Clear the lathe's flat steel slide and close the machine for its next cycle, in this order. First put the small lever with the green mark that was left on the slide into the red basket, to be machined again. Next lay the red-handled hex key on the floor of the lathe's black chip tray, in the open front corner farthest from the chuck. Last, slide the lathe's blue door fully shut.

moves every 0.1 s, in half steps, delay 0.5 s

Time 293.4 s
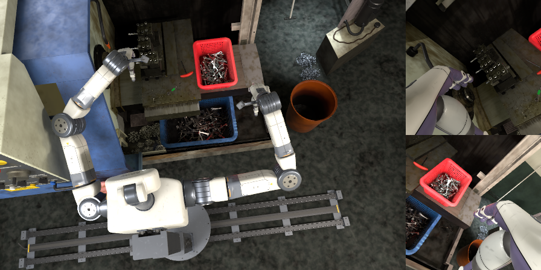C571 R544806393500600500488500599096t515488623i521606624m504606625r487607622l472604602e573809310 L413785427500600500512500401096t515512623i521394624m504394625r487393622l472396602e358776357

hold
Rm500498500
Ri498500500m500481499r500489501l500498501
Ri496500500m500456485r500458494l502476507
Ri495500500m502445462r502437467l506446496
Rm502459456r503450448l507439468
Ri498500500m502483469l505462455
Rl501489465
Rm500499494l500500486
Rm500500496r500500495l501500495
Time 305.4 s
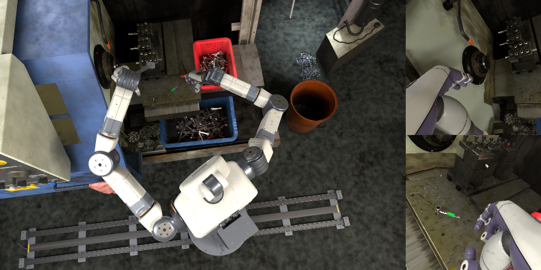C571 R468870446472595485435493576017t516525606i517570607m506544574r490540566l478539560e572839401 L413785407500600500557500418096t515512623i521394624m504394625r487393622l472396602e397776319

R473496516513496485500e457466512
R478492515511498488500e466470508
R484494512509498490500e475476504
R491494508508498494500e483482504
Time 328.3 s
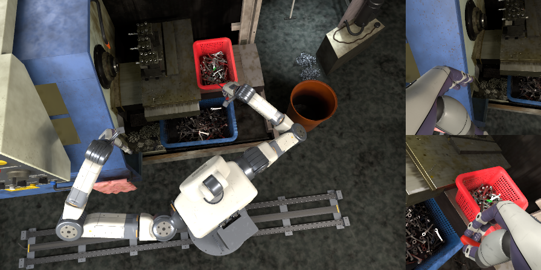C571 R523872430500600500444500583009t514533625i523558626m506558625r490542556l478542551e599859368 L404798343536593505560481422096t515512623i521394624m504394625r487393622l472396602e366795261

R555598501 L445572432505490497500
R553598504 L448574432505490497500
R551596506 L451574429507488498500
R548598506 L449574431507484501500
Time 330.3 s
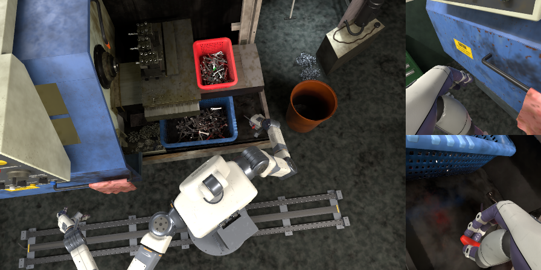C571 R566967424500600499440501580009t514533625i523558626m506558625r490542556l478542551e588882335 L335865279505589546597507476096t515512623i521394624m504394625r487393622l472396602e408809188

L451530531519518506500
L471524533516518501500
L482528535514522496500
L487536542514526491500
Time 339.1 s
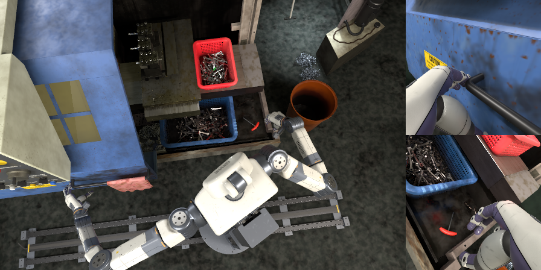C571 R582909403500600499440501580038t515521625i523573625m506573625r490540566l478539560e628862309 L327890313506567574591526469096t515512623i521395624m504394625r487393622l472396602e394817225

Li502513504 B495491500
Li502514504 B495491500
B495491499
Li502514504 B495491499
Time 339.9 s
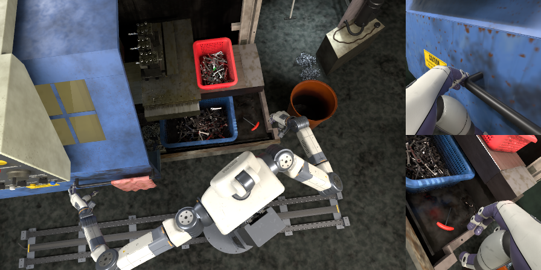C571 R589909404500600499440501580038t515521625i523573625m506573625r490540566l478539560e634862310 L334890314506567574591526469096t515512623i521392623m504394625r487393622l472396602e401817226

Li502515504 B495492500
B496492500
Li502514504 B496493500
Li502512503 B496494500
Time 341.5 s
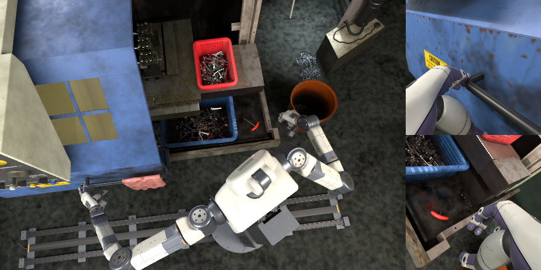C571 R602909405500600499440501580038t515521625i523573625m506573625r490540566l478539560e646862311 L346890315506567574591526469096t515512623i522397625m504394625r487393622l472396602e413817228

B497493500
B496492500
B495492500
B495491500
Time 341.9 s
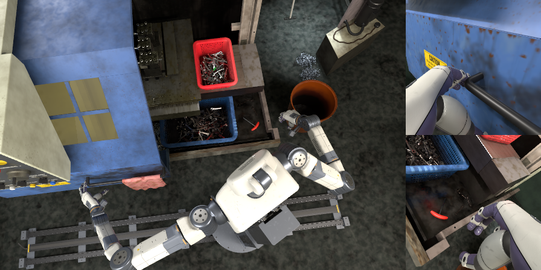C571 R603909406500600499440501580038t515521625i523573625m506573625r490540566l478539560e648862311 L347890315506567574591526469096t515512623i521395624m504394625r487393622l472396602e414817228

B495491500
B495491500
B495491500
B495490500
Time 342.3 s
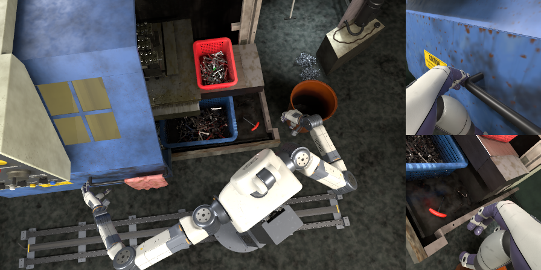C571 R606909406500600499440501580038t515521625i523573625m506573625r490540566l478539560e651862312 L350890316506567574591526469096t515512623i521395624m504394625r487393622l472396602e417817228

B495490500
B495490500
B495491500
B495491500
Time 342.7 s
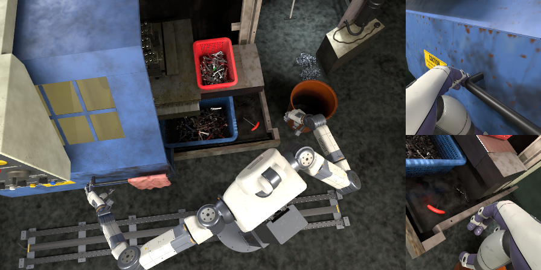C571 R610909407500600499440501580038t515521625i523573625m506573625r490540566l478539560e655862312 L355890316506567574591526469096t515512623i521395624m504394625r487393622l472396602e422817229

B496492500
B496492500
B496493500
B496494500
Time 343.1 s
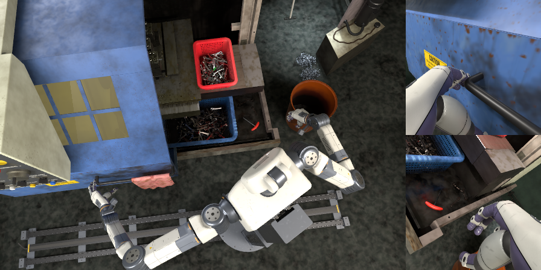C571 R615909407500600499440501580038t515521625i523573625m506573625r490540566l478539560e660862313 L359890317506567574591526469096t515512623i521395624m504394625r487393622l472396602e426817229

B497495500
B498496500
B498496500
hold
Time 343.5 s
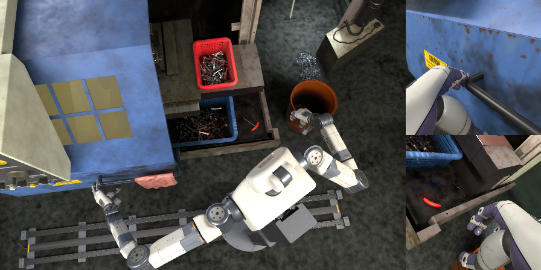C571 R619909408500600499440501580038t515521625i523573625m506573625r490540566l478539560e664862313 L363890317506567574591526469096t515512623i521396624m504394625r487393622l472396602e430817230

hold
B500500500
B500499500
B499498500
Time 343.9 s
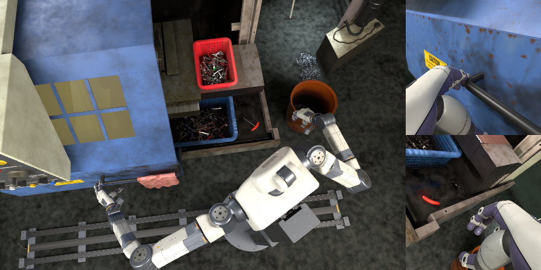C571 R621909408500600499440501580038t515521625i523573625m506573625r490540566l478539560e666862314 L366890318506567574591526469096t515512623i521396625m504394625r487393622l472396602e433817230

B498497500
B498496500
B497495500
B497494500
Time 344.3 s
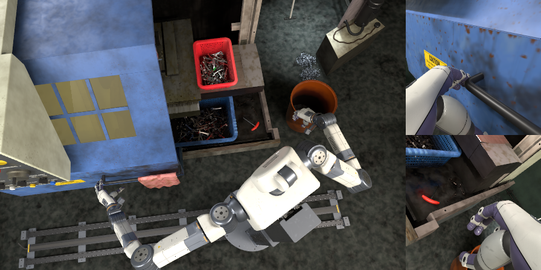C571 R622909408500600499440501580038t515521625i523573625m506573625r490540566l478539560e667862314 L367890318506567574591526469096t515512623i521396625m504394625r487393622l472396602e434817230

B497493500
B496492500
B495492500
B495491500
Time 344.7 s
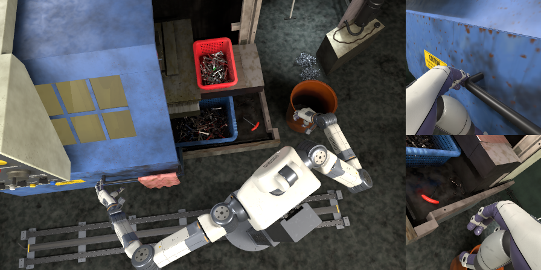C571 R623909408500600499440501580038t515521625i523573625m506573625r490540566l478539560e668862314 L367890318506567574591526469096t515512623i521395624m504394625r487393622l472396602e435817230

B495491500
B495491500
B495491500
B495490500
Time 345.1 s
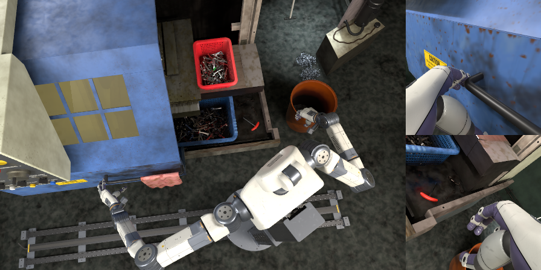C571 R626909409500600499440501580038t515521625i523573625m506573625r490540566l478539560e671862314 L371890318506567574591526469096t515512623i521395624m504394625r487393622l472396602e438817231

B495490500
B495490500
B495491500
B495491500
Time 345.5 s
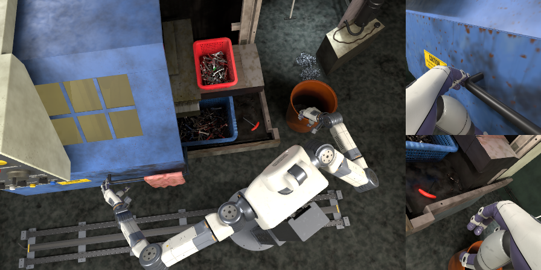C571 R631909409500600499440501580038t515521625i523573625m506573625r490540566l478539560e676862315 L375890319506567574591526469096t515512623i521395624m504394625r487393622l472396602e442817231

B495492500
B496492500
B497493500
B497494500
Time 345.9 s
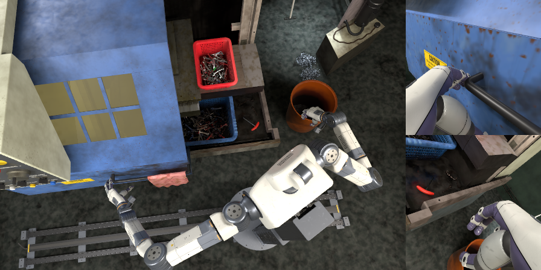C571 R635909410500600499440501580038t515521625i523573625m506573625r490540566l478539560e680862315 L380890319506567574591526469096t515512623i521395624m504394625r487393622l472396602e447817232

B497495500
B497495500
B498496500
B499497500
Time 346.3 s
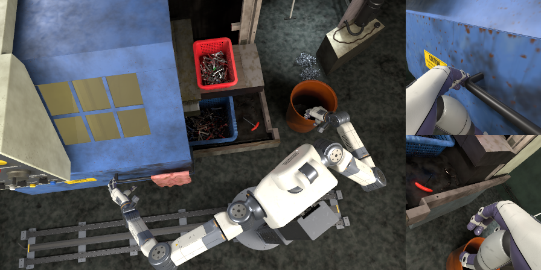C571 R639909410500600499440501580038t515521625i523573625m506573625r490540566l478539560e684862316 L384890320506567574591526469096t515512623i521396624m504394625r487393622l472396602e451817232

hold
B499499500
hold
B499499500
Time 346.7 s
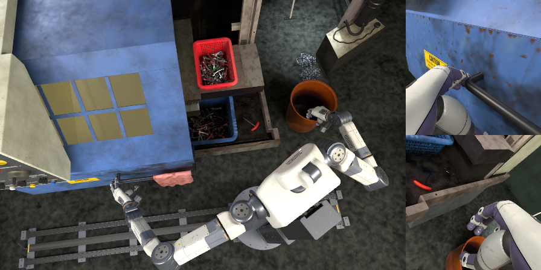C571 R642909410500600499440501580038t515521625i523573625m506573625r490540566l478539560e687862316 L386890320506567574591526469096t515512623i521396624m504394625r487393622l472396602e453817232

hold
B500499500
B500499500
B499498500
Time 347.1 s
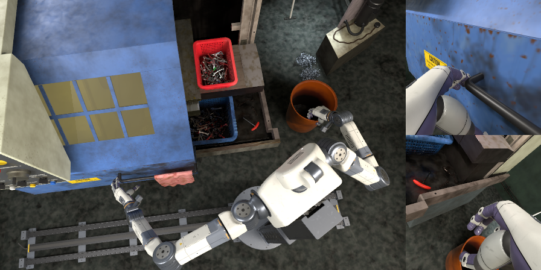C571 R643909411500600499440501580038t515521625i523573625m506573625r490540566l478539560e688862316 L387890320506567574591526469096t515512623i521396625m504394625r487393622l472396602e454817232

B499498499
B498497499
B498497500
B498496500
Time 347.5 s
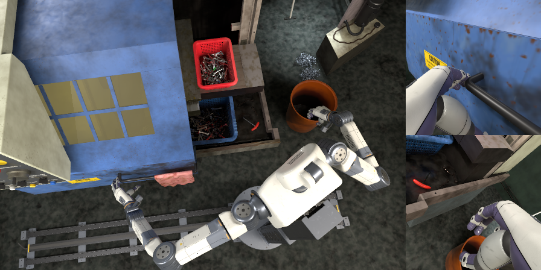C571 R643909410500600499440501580038t515521625i523573625m506573625r490540566l478539560e688862316 L388890320506567574591526469096t515512623i521396625m504394625r487393622l472396602e455817233

B498496500
B497495500
B497495500
B497494500
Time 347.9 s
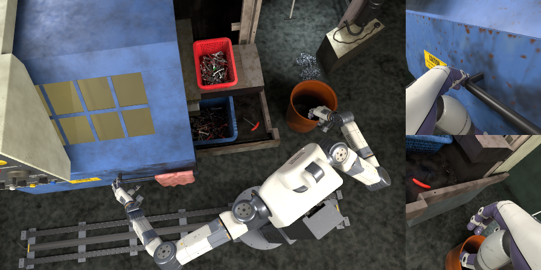C571 R644909410500600499440501580038t515521625i523573625m506573625r490540566l478539560e689862316 L388890320506567574591526469096t515512623i521396625m504394625r487393622l472396602e456817233

B497494500
B496493500
B496493500
B496492500
